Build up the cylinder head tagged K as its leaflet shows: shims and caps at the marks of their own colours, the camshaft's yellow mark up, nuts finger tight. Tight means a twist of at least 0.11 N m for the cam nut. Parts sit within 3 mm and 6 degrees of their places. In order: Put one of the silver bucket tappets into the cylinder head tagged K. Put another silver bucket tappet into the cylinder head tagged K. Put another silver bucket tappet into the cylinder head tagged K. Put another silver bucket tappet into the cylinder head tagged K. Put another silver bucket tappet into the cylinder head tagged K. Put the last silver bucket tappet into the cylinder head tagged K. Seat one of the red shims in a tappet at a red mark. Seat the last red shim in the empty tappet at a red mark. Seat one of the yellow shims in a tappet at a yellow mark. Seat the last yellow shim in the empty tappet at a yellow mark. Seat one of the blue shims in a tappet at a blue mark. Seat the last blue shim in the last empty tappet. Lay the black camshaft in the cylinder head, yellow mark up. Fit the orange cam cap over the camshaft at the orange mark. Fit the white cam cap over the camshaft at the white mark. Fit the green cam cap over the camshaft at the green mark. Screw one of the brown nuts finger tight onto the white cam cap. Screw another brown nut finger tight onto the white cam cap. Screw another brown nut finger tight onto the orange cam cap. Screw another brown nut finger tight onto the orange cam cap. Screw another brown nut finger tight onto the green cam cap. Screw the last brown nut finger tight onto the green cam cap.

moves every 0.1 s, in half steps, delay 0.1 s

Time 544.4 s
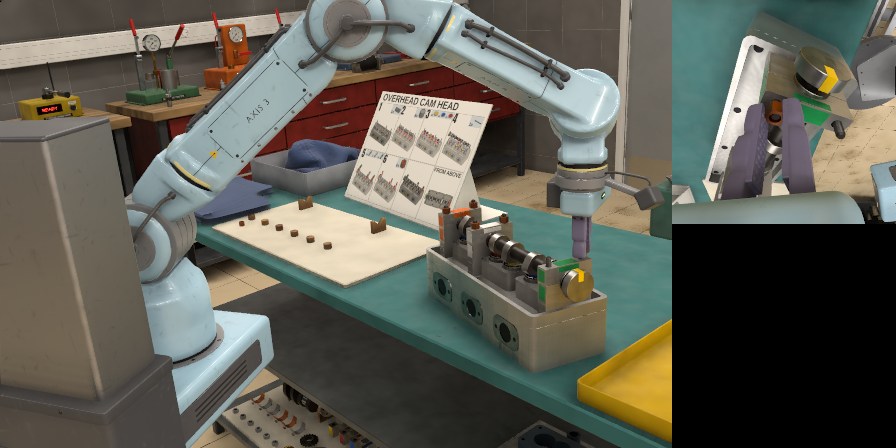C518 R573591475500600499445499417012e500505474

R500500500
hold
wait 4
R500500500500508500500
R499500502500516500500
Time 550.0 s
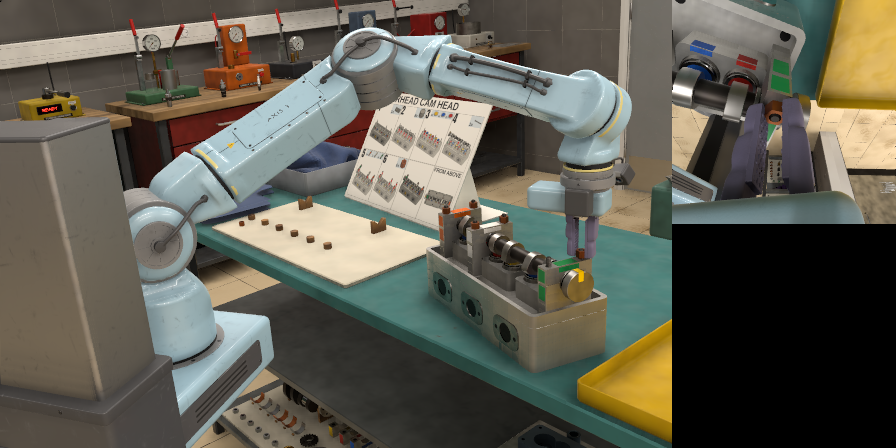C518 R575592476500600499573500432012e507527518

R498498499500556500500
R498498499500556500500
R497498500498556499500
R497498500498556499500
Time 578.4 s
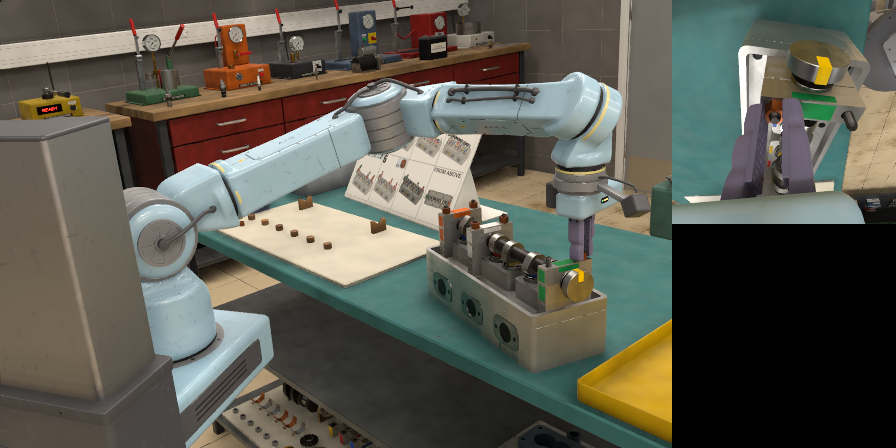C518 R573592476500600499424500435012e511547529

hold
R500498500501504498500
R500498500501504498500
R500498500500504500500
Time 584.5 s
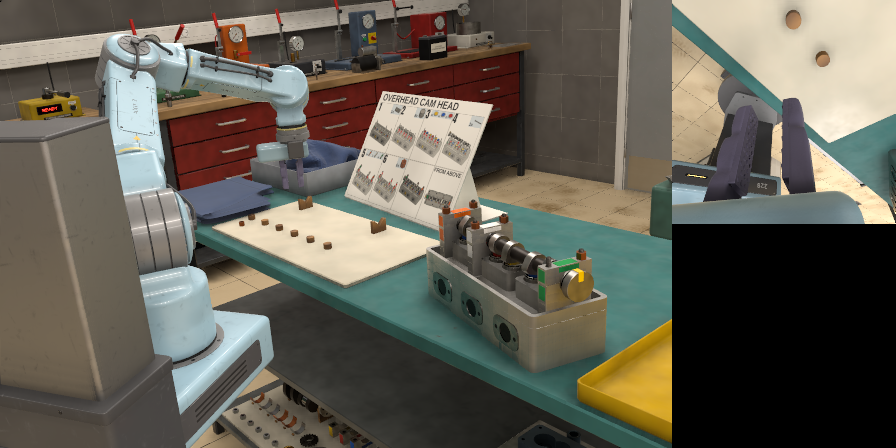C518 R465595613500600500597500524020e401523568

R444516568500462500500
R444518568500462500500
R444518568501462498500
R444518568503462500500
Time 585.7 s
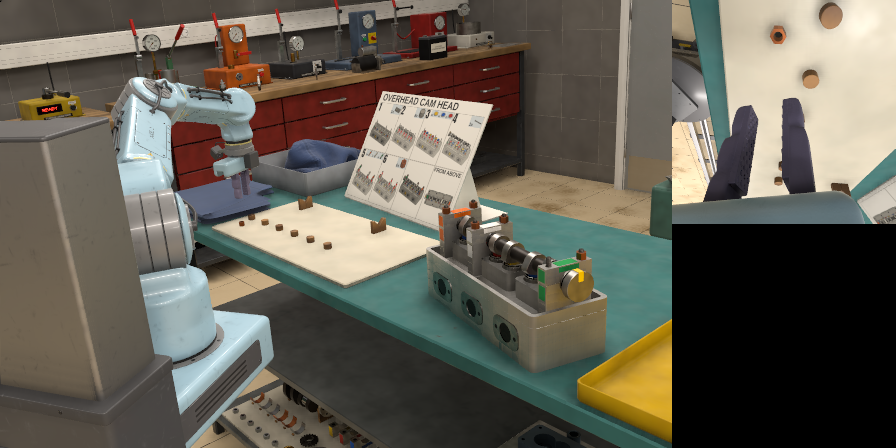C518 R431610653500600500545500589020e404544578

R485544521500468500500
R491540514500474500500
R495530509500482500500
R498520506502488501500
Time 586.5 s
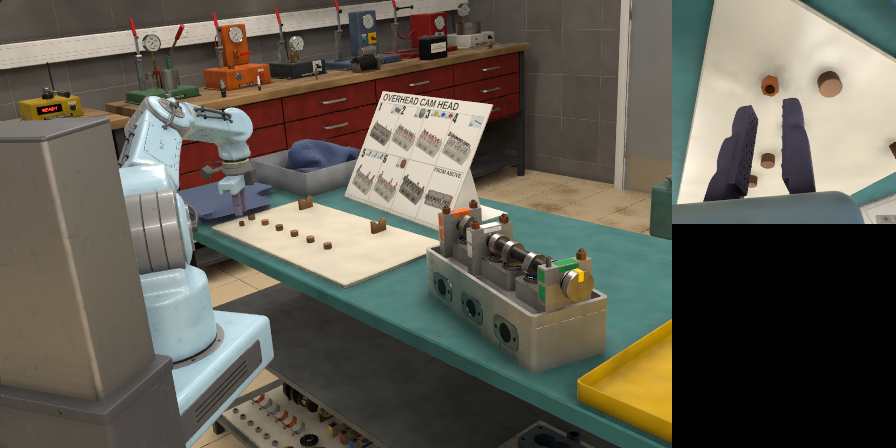C518 R428620657500600501523499597020e406551580

R500502500
R498506499499502502500e496510502
R498512499499504502500
R498516499500504500500
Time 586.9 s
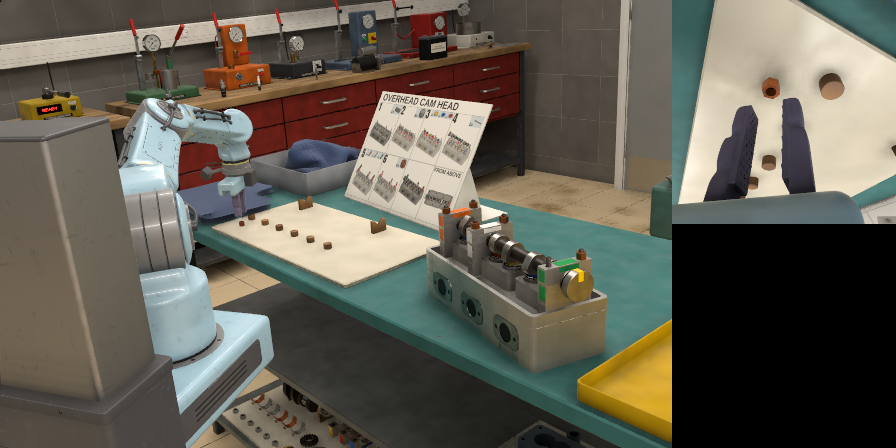C518 R428621657500600500525500597020e406553581

R498518499500504500500
R498520499500504500500
R500520497
R500516497
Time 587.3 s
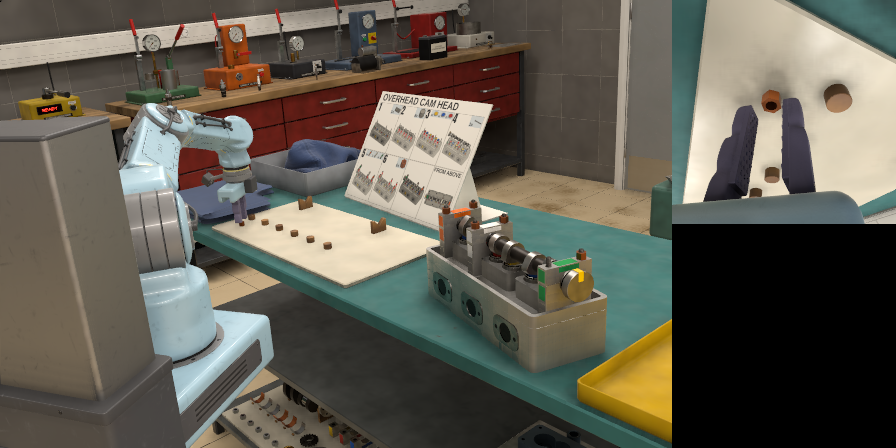C518 R428626657500600500527500596020e405555581

R498512499
R498508499
R498504499
hold
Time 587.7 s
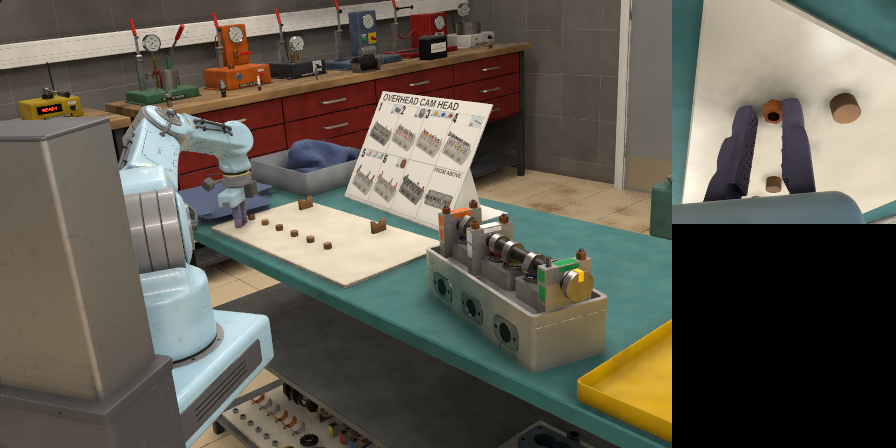C518 R428627656500600500527500596020e405556581

R500500500500500500480
hold
hold
hold
hold
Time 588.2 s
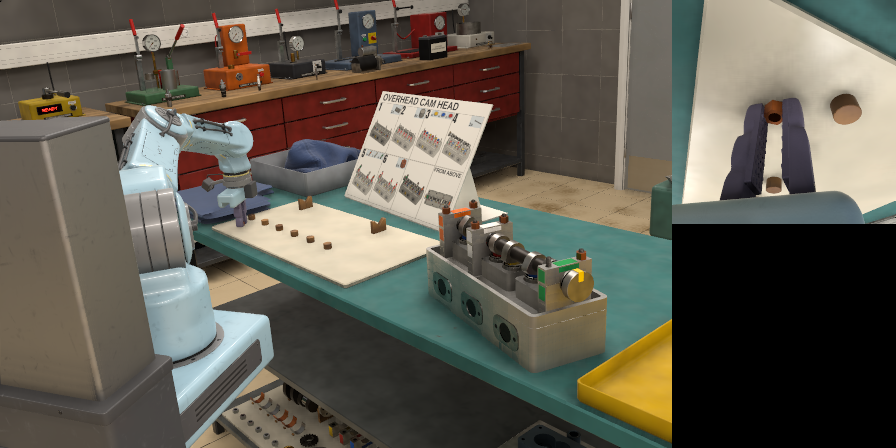C518 R428627656500600500527500596012e405556581

hold
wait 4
R500490500
R500476500
R503460497
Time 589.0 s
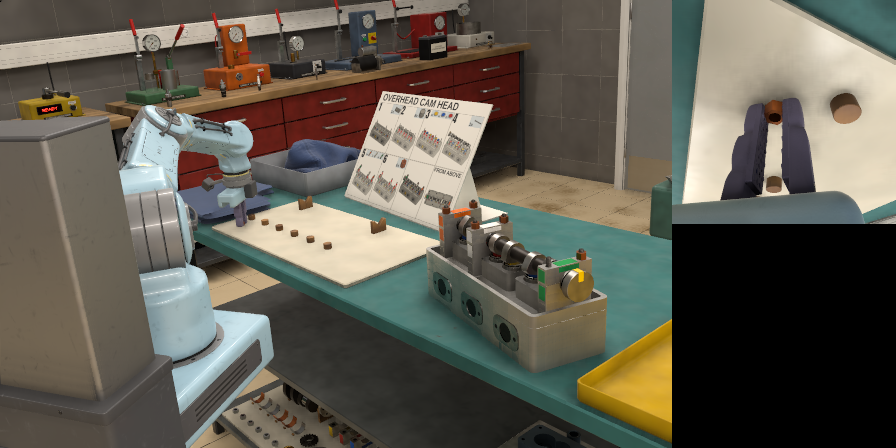C518 R428626656500600500527500596012e405554581

R508452491498498499500
R522454474498488499500
R537460452500476500500
R549464434499468502500
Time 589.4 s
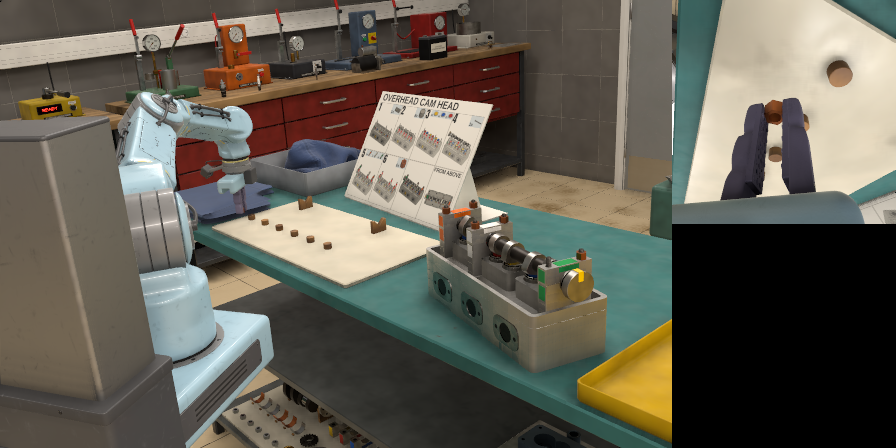C518 R431617652500600500521500598012e403543577

R553468427499464502500
R556470422500462500500
R555470421498462499500e511428468
R557470422498464499500e517434467
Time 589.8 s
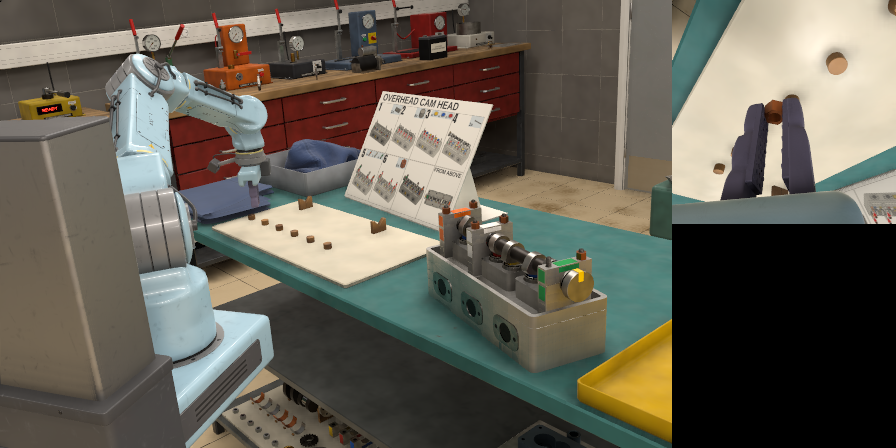C518 R443609636499600501494499600012e405525571

R556470422498464499500
R557468422500464500500
R555468424500462500500
R558466421498462499500
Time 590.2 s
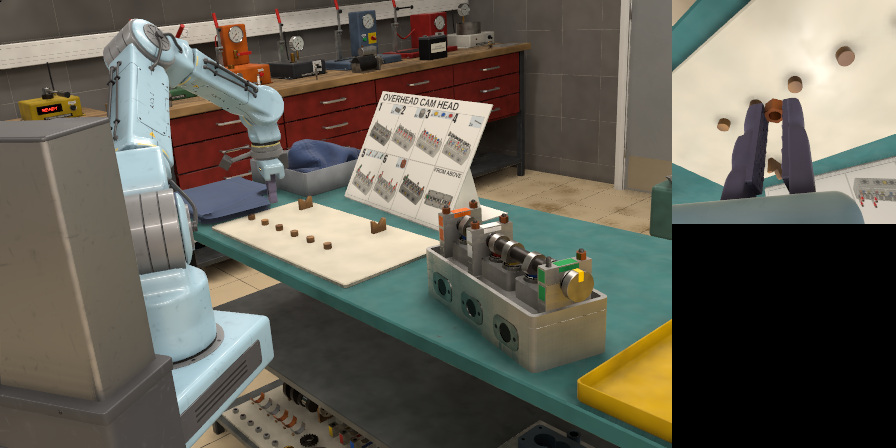C518 R455603620500600501467499594012e412511562

R556466419498462499500
R555468421500464500500
R555468424500464500500
R555468424498464499500
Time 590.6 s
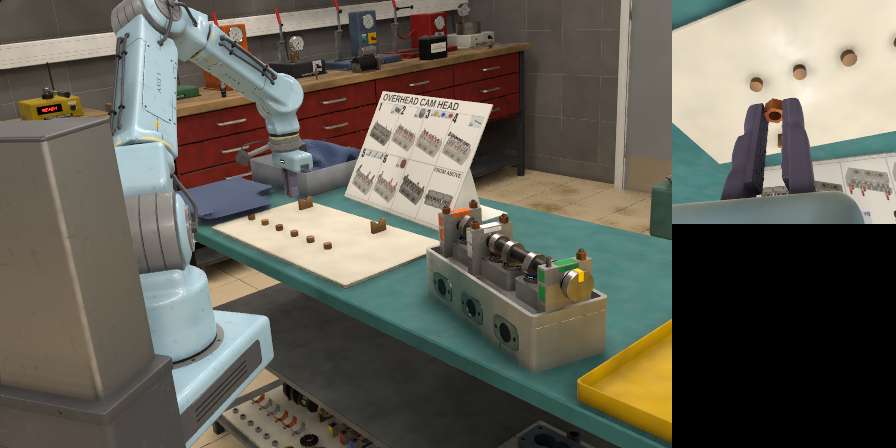C518 R467596602500600501442499581012e421498552

R555468421498464499500e538458451
R555468421499462502500e539460449
R555468424500462500500e540464448
R558470421500462500500e540466445
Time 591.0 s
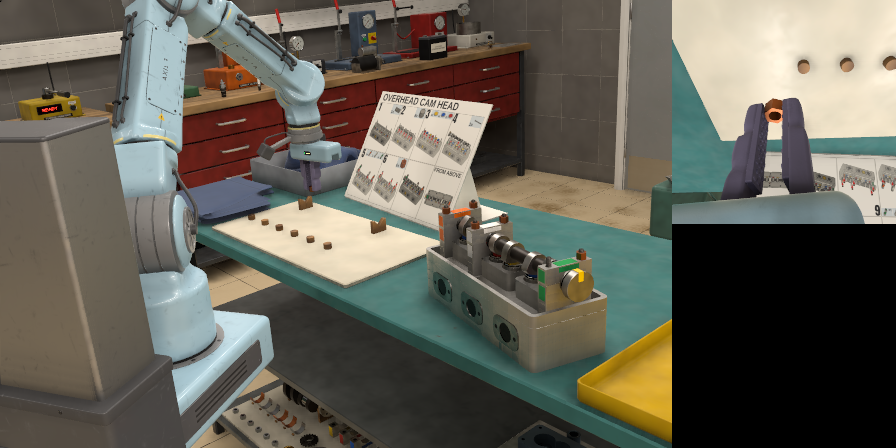C518 R479589585500600500421500562012e430489541

R555472421500464500500
R555478424500464500500
R558480421498464499500
R558484421498466499500
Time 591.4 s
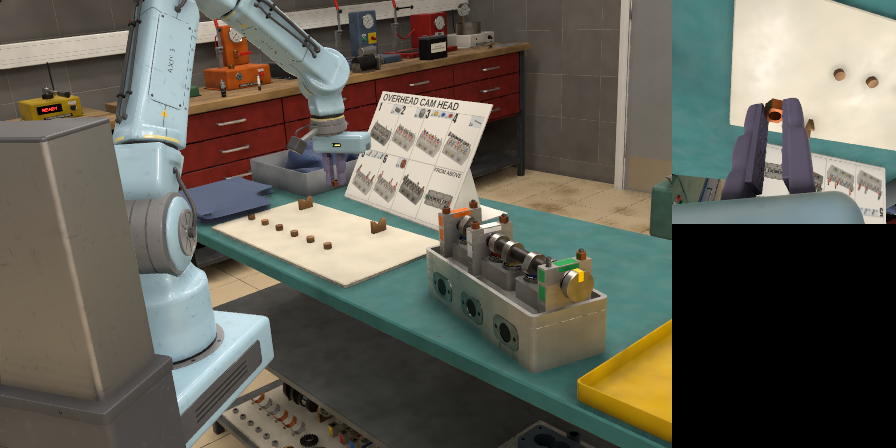C518 R491583568500600501407499538012e438483529

R559486419500468500500
R561490420500468500500
R559494422500470500500
R559498422500470500500
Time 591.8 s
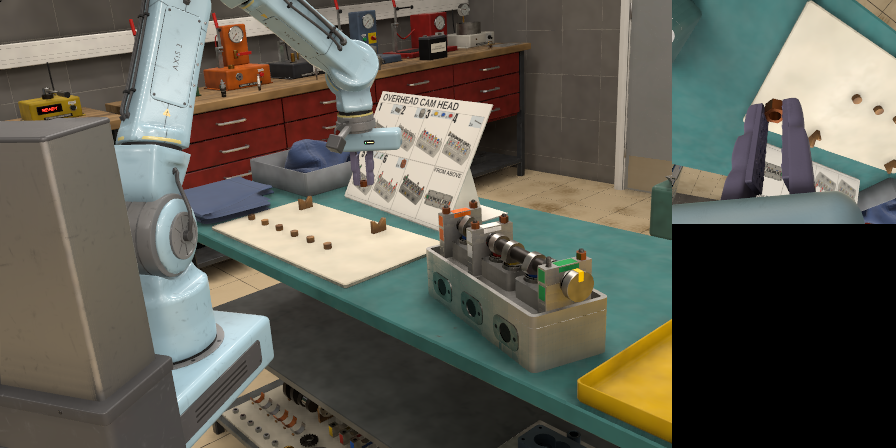C518 R504581551500600500401500514012e447481520

R559498419500470500500
R560498418498470499500
R560498418498470499500
R558500421500470500500e541506479
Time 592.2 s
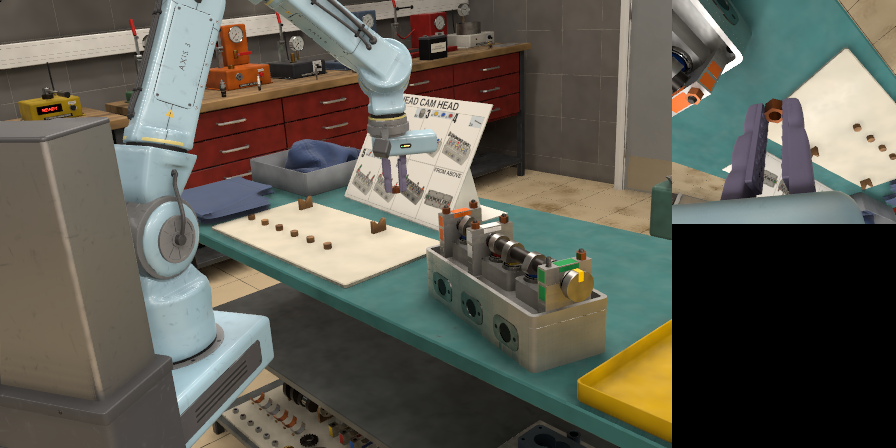C518 R517580533500600500400500491012e455481514

R560502418500468500500e542508478
R560502418500468500500e544510474
R559500419500470500500e547510471
R562500419501470498500e548512470
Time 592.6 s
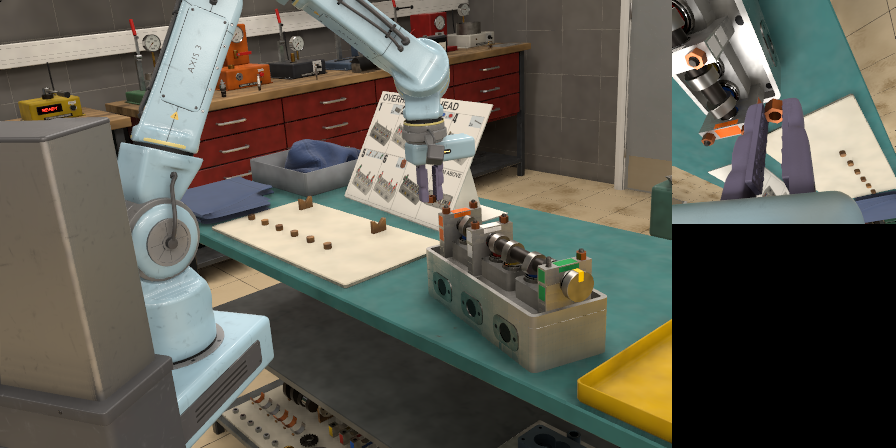C518 R530581516500600500405499468012e465483509

R562502419501470498500
R559502422500470500500
R559500422500470500500
R560500418500470500500
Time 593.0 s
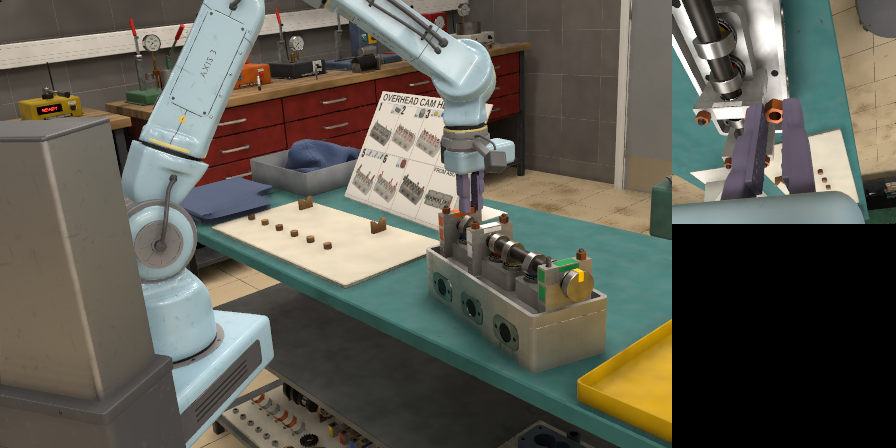C518 R543581498500600500415500447012e476487501

R558502421500470500500
R554506422498470499500
R547514427500472500500e542524439
R534520440500474500500e534520434
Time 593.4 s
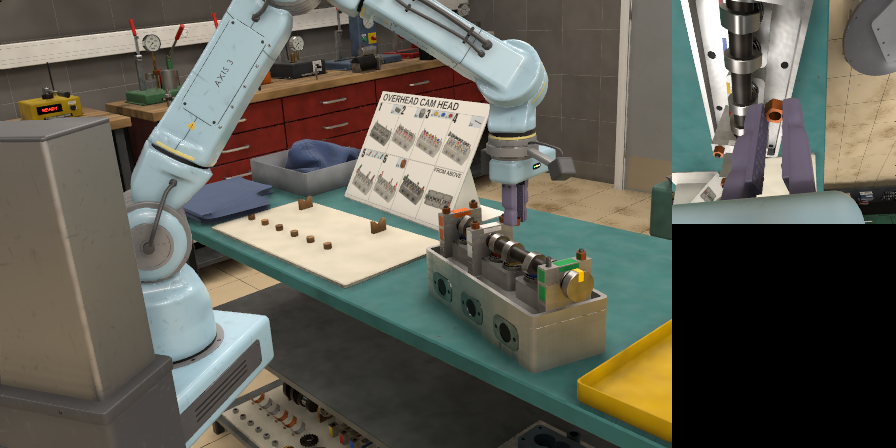C518 R555582481500600500429500430012e486492491

R522522451501478498500e525516445
R515520469501484498500e516512462
R509516476500488500500e512510473
R505510488e506504487
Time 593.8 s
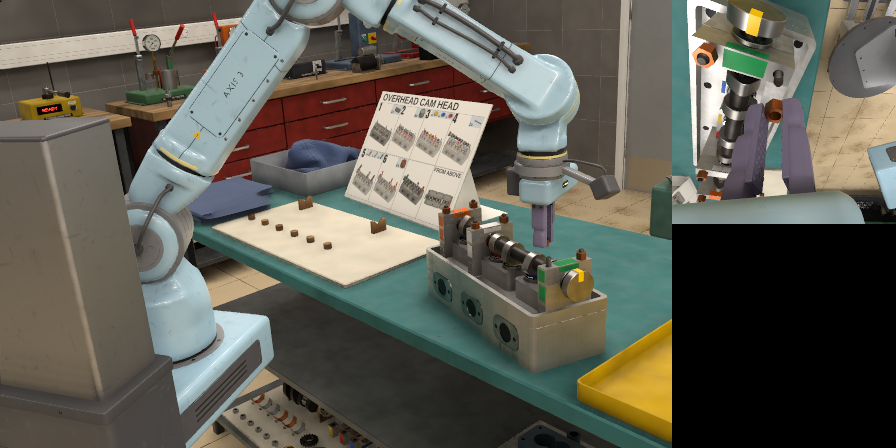C518 R560586472500600500440500420012e490495481

hold
hold
hold
R500500500
R500504500498502499500
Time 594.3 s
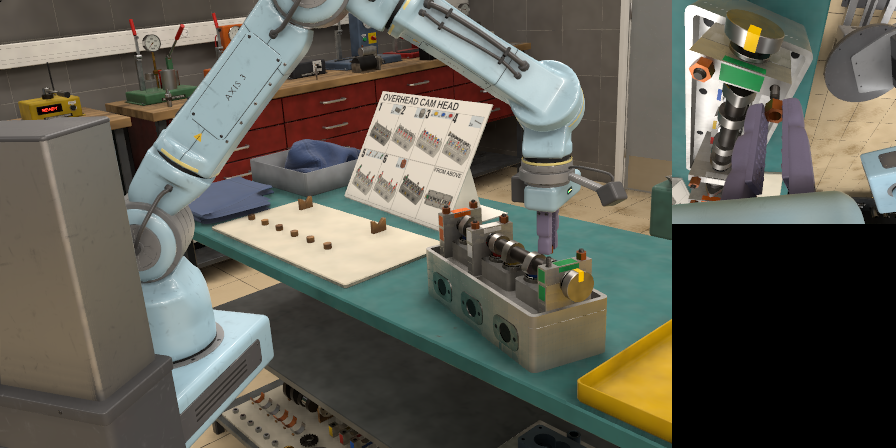C518 R560587471500600500442500419012e491495481

R500508500e502502491
R502508501500502500500e501504486
R501506498e501504486
R500506500e502502488
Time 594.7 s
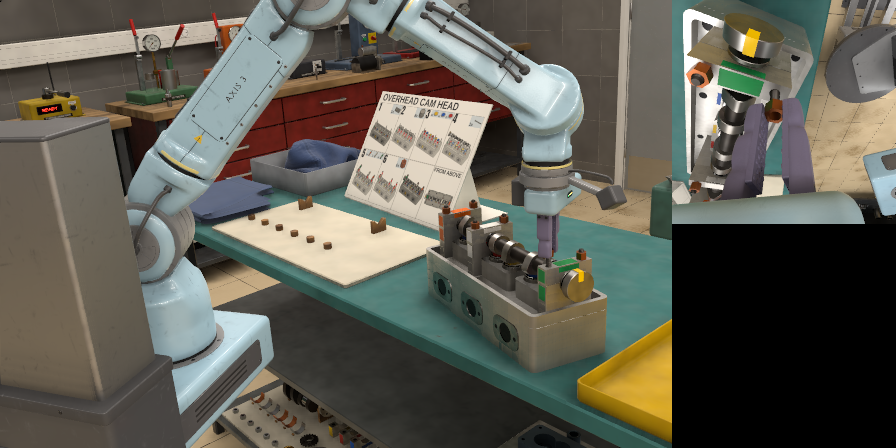C518 R561589471500600500440500420012e491496479

R500504500e500500490
R499504502e500500490
R499506502e500502490
R500506500e502502488
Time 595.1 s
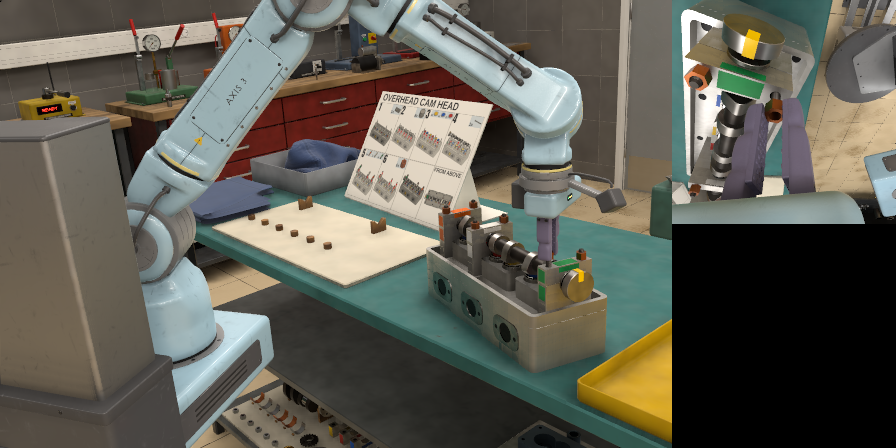C518 R561590471500600500440500420012e491496477

R500506500e502502488
R500506500e502502488
Re501502493
R500504500
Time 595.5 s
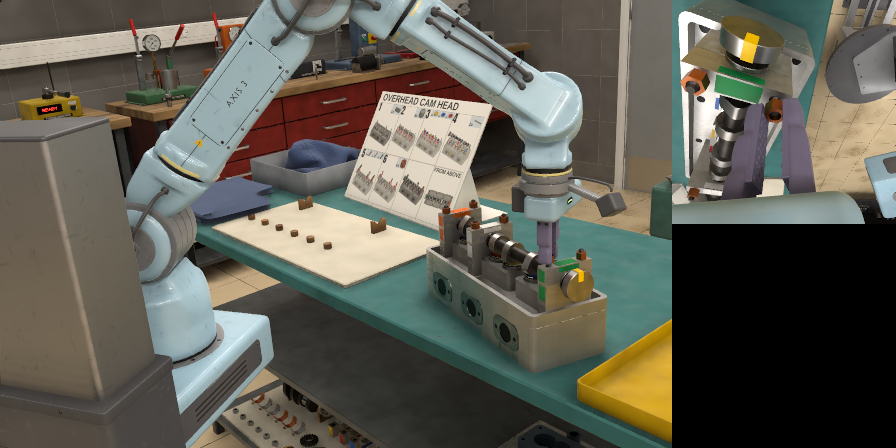C518 R561591471500600500440500420012e491496474

hold
R500504500
hold
R500500500
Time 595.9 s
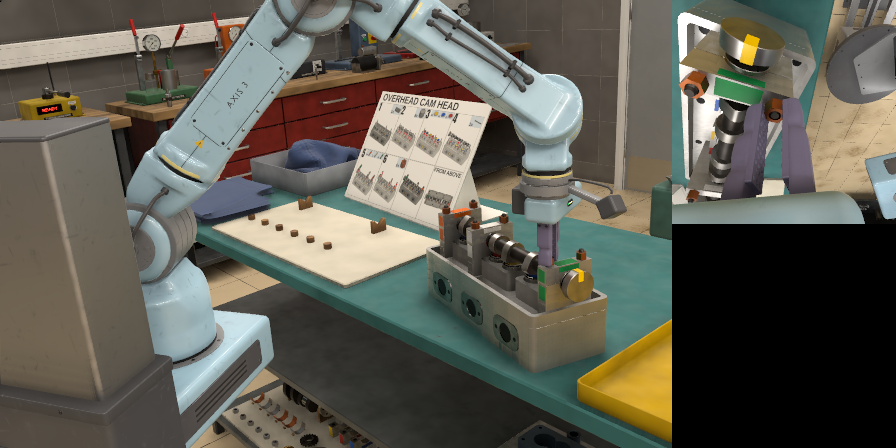C518 R561591471500600500440500420012e492497474

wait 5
R500500500500508500500
R499500502500516500500
R499500502500526500500
R499500502500534500500
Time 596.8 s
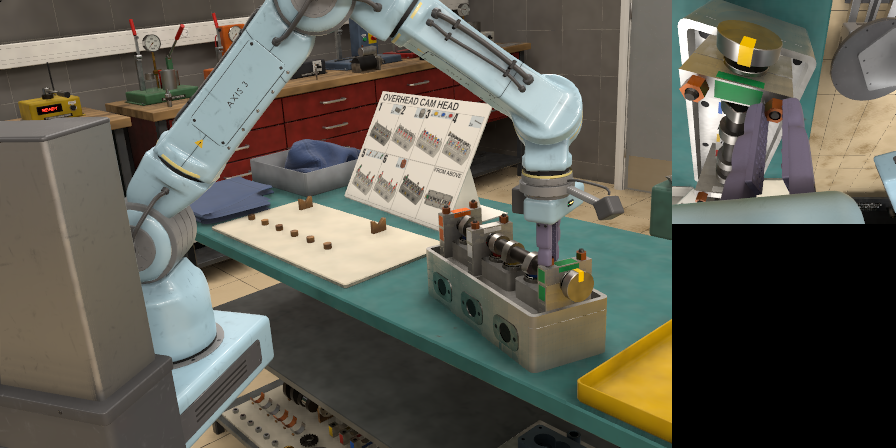C518 R561591471500600500432500427012e492497475

R499500502500544500500
R499500502500552500500
R497500503498556499500
R497500503498556499500
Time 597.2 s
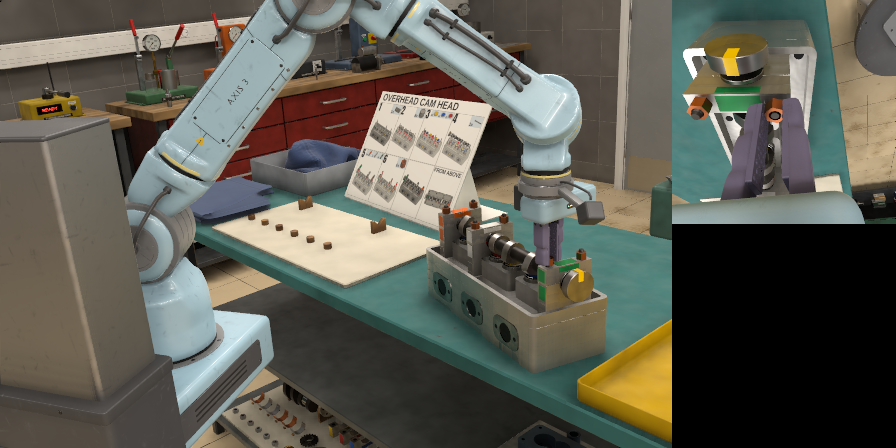C518 R560591471500600500410500457012e492496479

R499500502500554500500
R500500503500554500500
R500498503500554500500
R500498503500554500500
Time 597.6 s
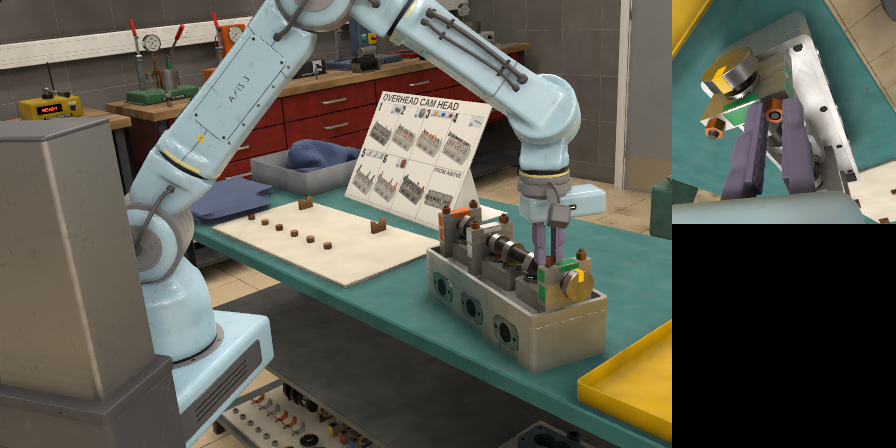C518 R560591472500600499400500497012e492497483

R500498503500556500500
R500498503500556500500
R500498503500556500500
R502498501500556500500
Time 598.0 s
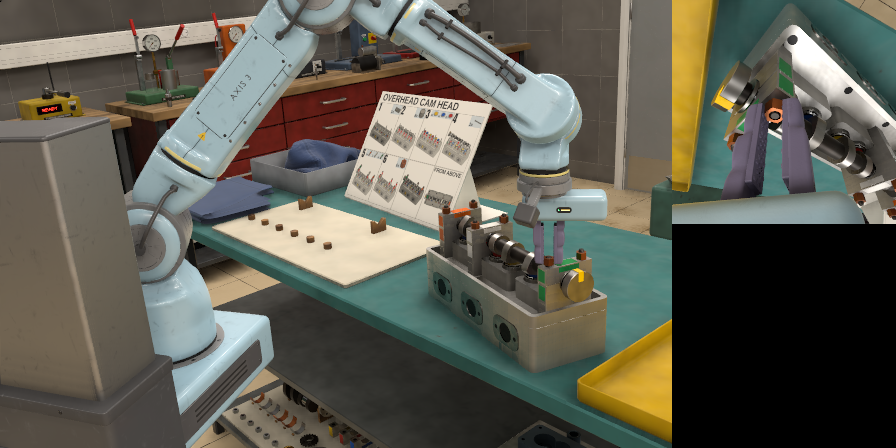C518 R560591473500600500408500538012e492497487

R502498501500554500500
R502498501500554500500
R502498501500554500500
R502498501498556499500
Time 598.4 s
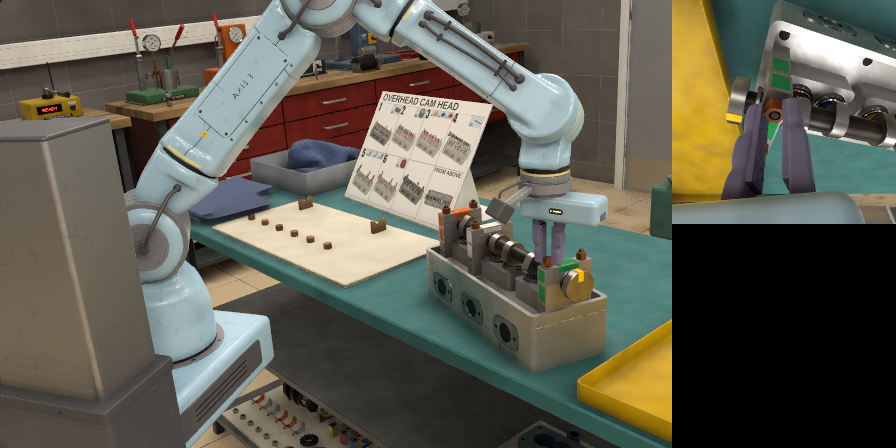C518 R561591473500600500431500572012e493498491

R502498501498556499500
R502498501500556500500e504508527
R503498500500554500500e506510528
R503498500500554500500
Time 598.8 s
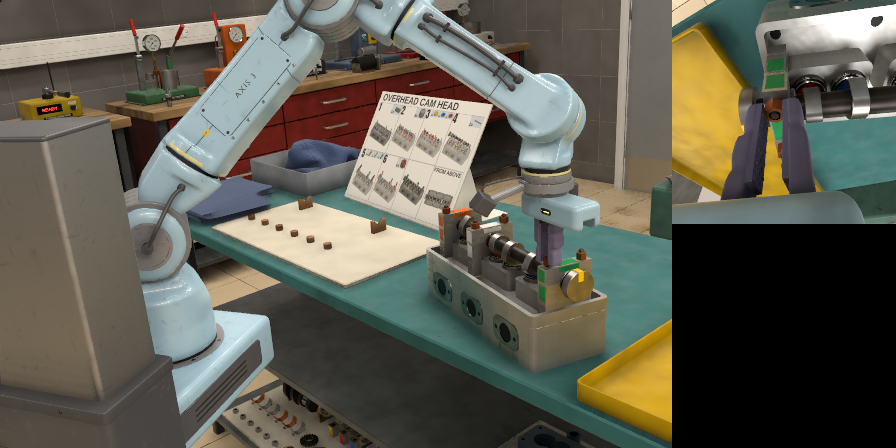C518 R561591473500600500466500594012e494500497

R503498500500556500500
R503498500500556500500
R503498500500556500500
R503498500500554500500
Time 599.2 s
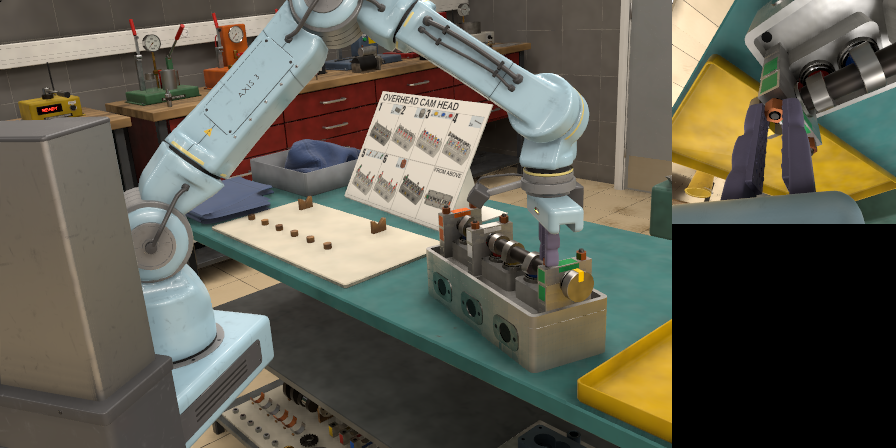C518 R562591473500600500508500600012e495502501

R503498500500554500500
R501498498498554499500
R503498497498554499500
R503498497500556500500
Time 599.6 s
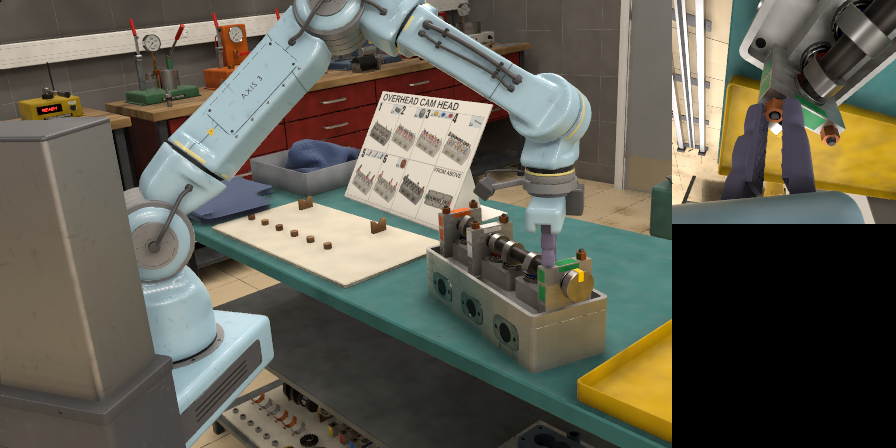C518 R562591473500600499548500588012e496505506

R503498497500554500500
R503498497500556500500
R501498498500554500500
R501498498500554500500
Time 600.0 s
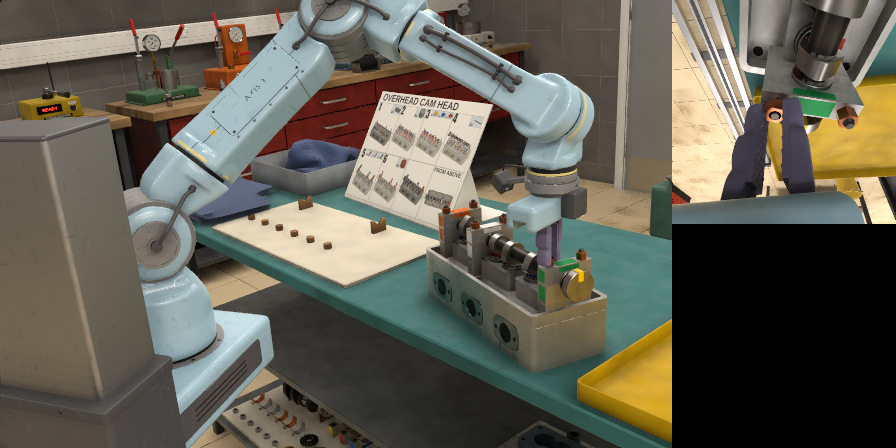C518 R563591473500600500579500561012e498508510

R500498497500554500500e507520524
R500498497500554500500e507522526
R501498496500556500500
R501498496500556500500
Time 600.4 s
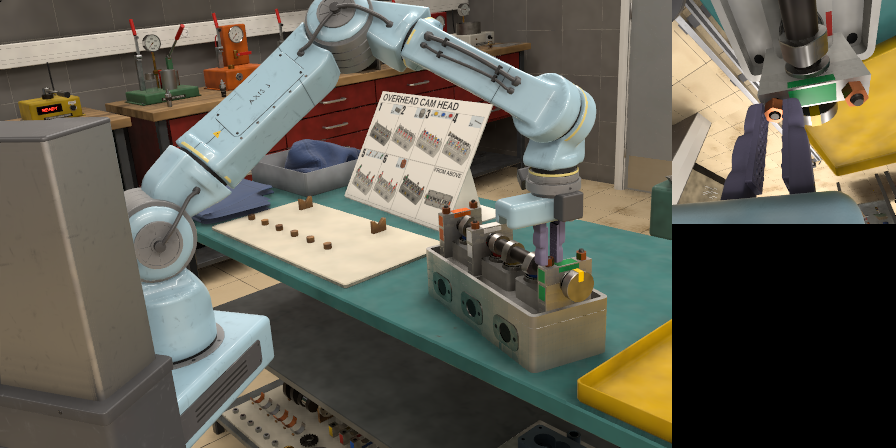C518 R563591472500600500597500523012e499512515

R500498497498554499500
R500498497498554499500
R498498496500556500500
R498498496500554500500
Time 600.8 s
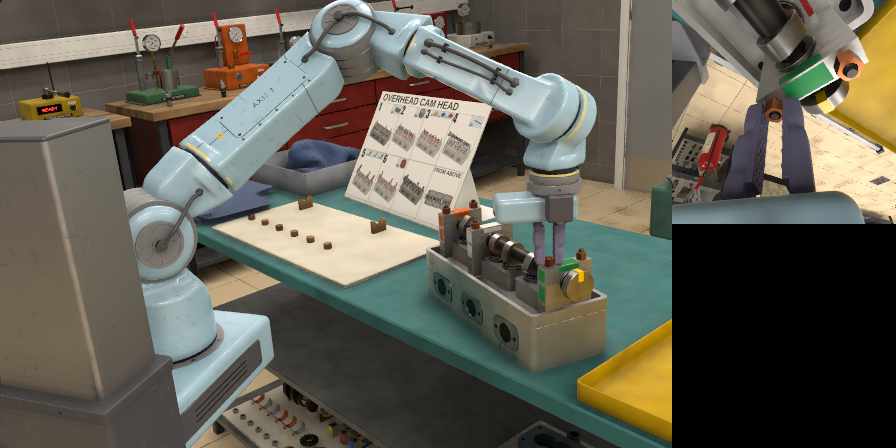C518 R563591472500600499598500482012e501517519

R498498496500554500500
R498498496500554500500
R498498496500556500500
R498498496501556498500
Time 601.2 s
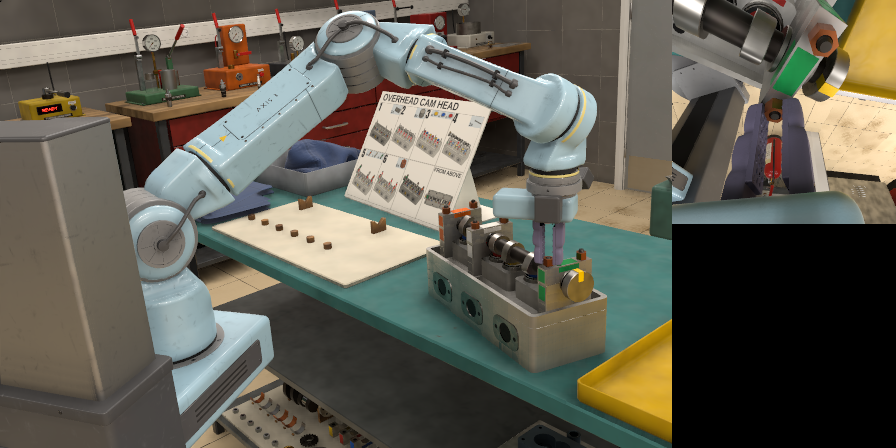C518 R563591471500600499583500444012e502521522

R497498497498556499500
R497498497498554499500e508530519
R497498497500556500500e509530518
R497498497500554500500e509526515
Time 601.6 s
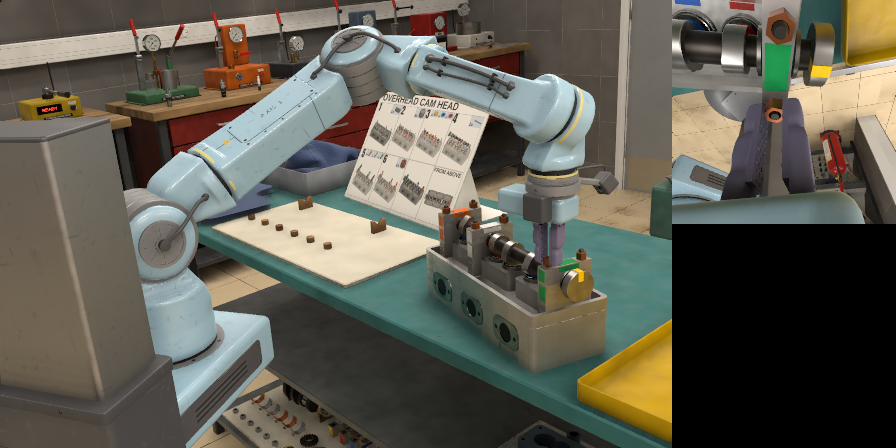C518 R562591471500600499553500415012e504527526

R497498497500556500500e507526514
R498498499500556500500
R497498500498554499500
R497498500500554497500
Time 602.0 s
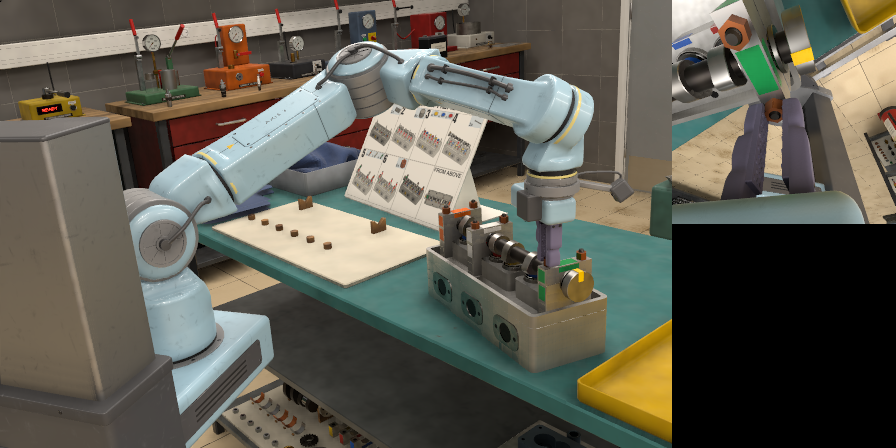C518 R562591470500600499513499401012e505533529

R497498500501556498500
R497498500500554500500
R497498500500554500500
R497498500500554500500
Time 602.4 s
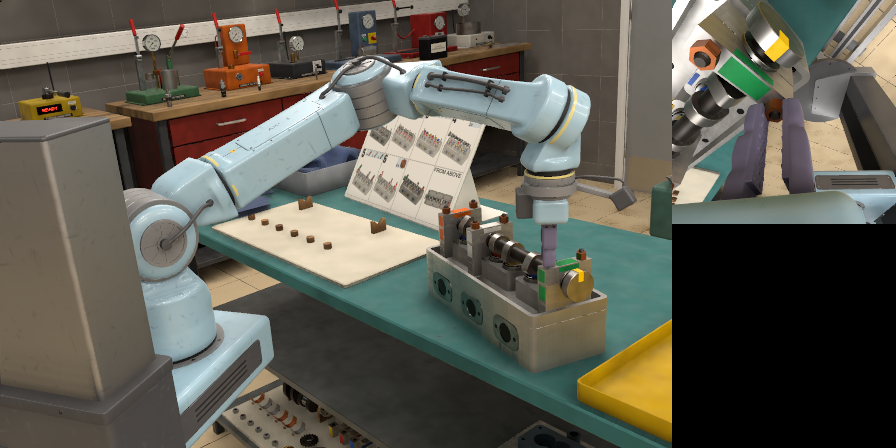C518 R561591471500600500472500404012e506538531

R497498500500548500500
R499498502498538499500
R499498502498528499500e503522505
R499498502500520500500e503516503
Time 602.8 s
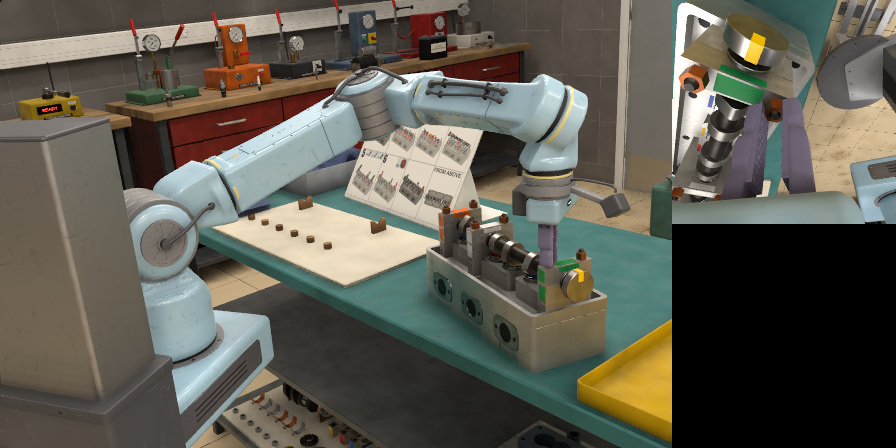C518 R561591471500600499445499417012e507543532

R500498500500512500500
hold
hold
R500498500500500500515
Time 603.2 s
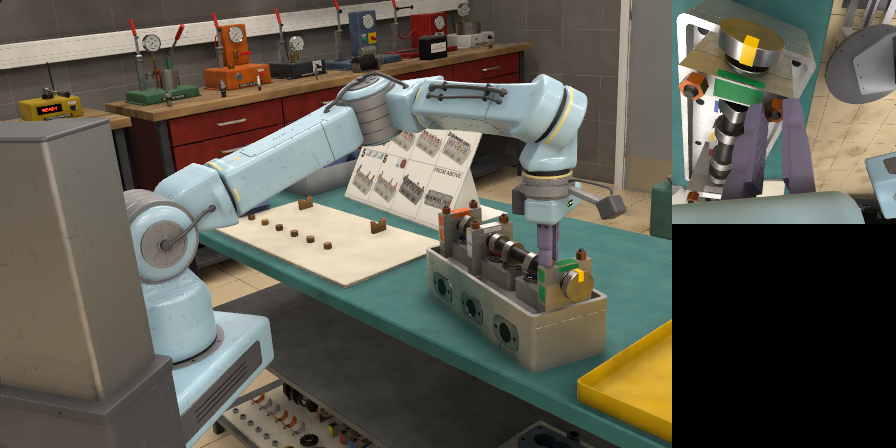C518 R561591471500600499440499420012e507544533

R500498500500500500511
hold
hold
hold
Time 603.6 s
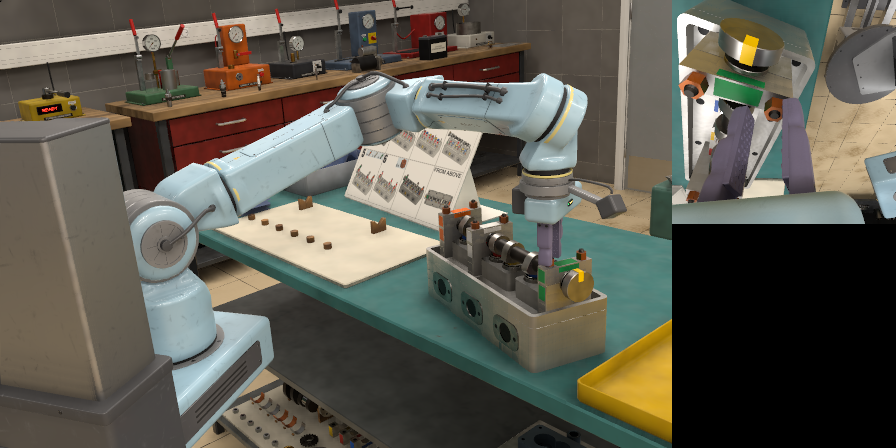C518 R561591471500600499440499420023e507544533

R497500497
R497502495503496500500
R498500493503482500500
R501498493500464500500
R504498495500442500500
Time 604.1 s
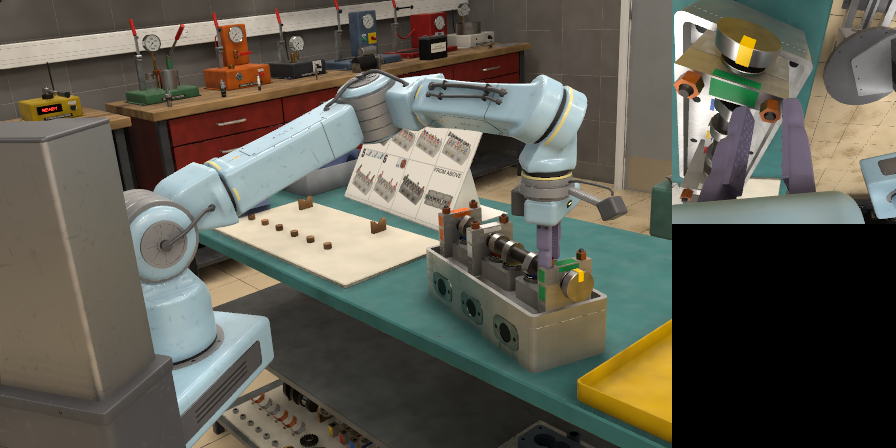C518 R560591470500600500448500414023e507541531

R507500498500424500500
R510500498500406500500
R510500500500394500500e492454478
R510498503500388500500
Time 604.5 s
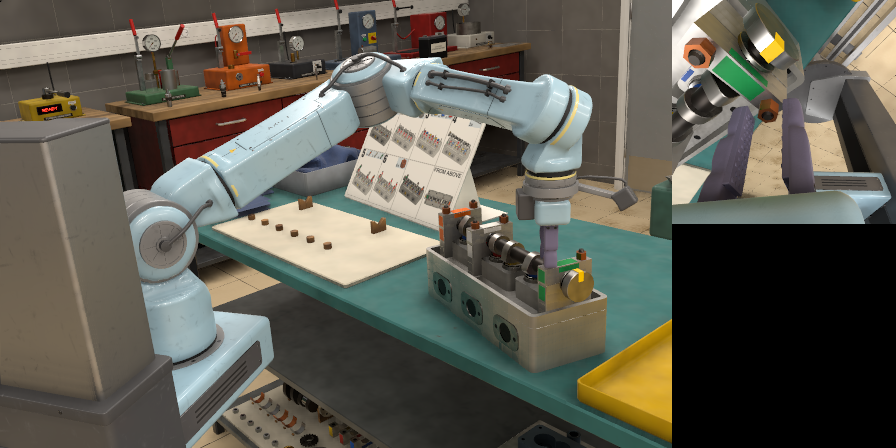C518 R562591469500600500507500400023e505532527

R509500505500388500500
R509498505500388500500
R508498506500388500500
R507500511500388500500
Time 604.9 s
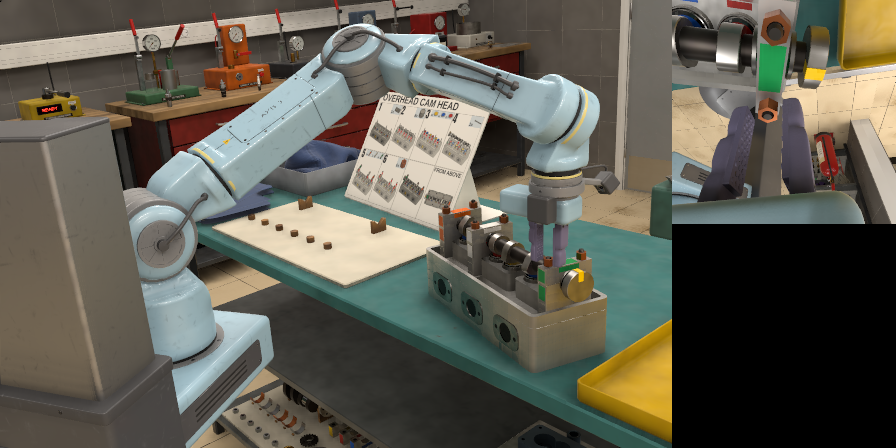C518 R564591470500600500580500440023e503520520

R504500511500390500500e486462473
R501500511500386500500e486462473
R498500512500390500500e486464470
R495500512500388500500
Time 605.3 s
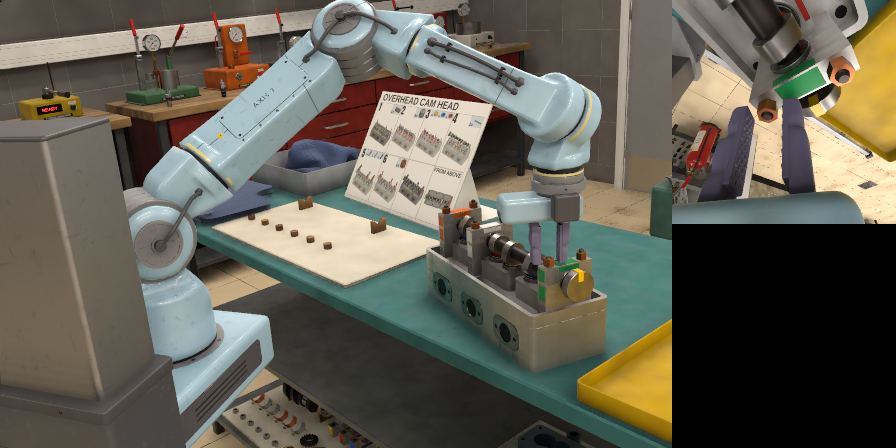C518 R564591472500600500598500520023e500512514

R492500509500388500500
R492498506500388500500
R491498505500390500500
R491500505500388500500
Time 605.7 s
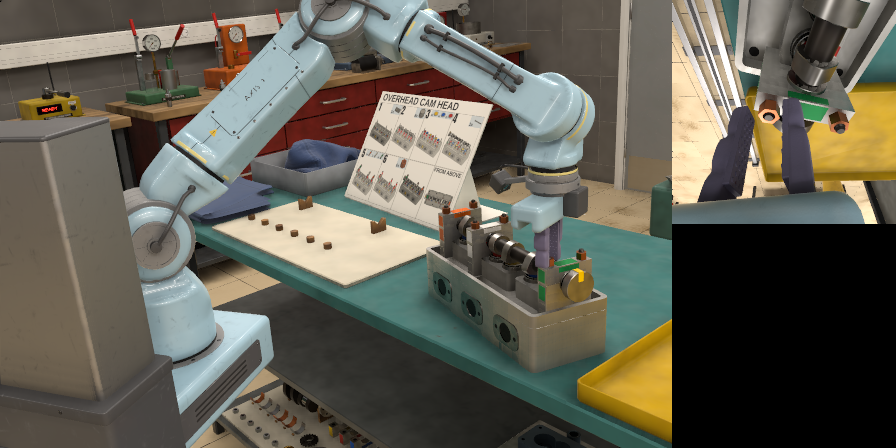C518 R563591474500600500550500587023e496504505

R489500501500390500500
R490500500500390500500
R490500497500388500500e488480464
R491500495500388500500e488484464
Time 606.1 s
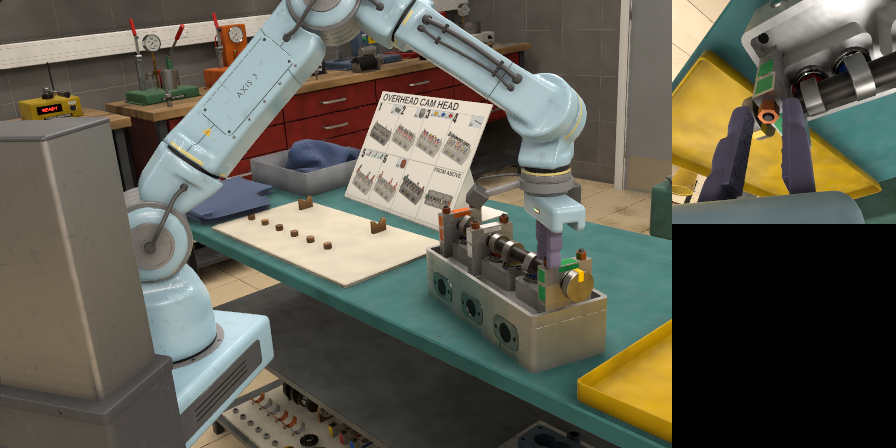C518 R561591474500600500468500595023e493499496

R492500494500390500500e489484460
R493498489500390500500e492486457
R495500491501388498500e492488457
R498500490501390498500
